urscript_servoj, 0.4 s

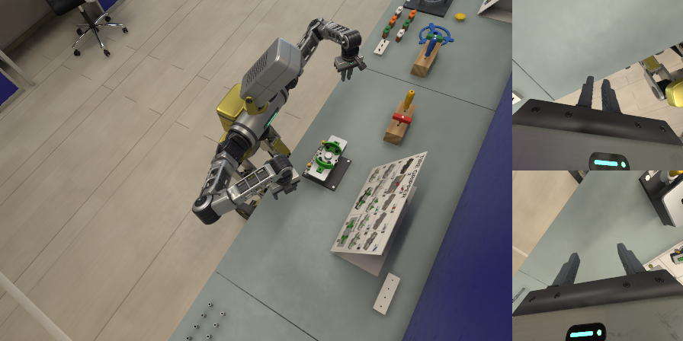R joints 133 63 -103 123 -60 101 -89, 320 -246 171, 0 0 -100, 51 86 0, 69. L joints 23 96 10 122 -66 115 -3, 271 377 172, 0 0 -100, -65 -76 0, 16. Torso joints 301. Base. Camera 632 -651 1316, -35 33 -88, 83 54 -13
servoj([2.3212, 1.1032, -1.8012, 2.1386, -1.0549, 1.7687, -1.5585]) # right
rq_move(94) # right
servoj([0.4082, 1.6689, 0.1813, 2.1336, -1.1459, 2.0072, -0.0608]) # left
rq_move(218) # left
set_torso([0.301])
set_base([0.000, 0.000, 0.0000])

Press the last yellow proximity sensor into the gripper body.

halt
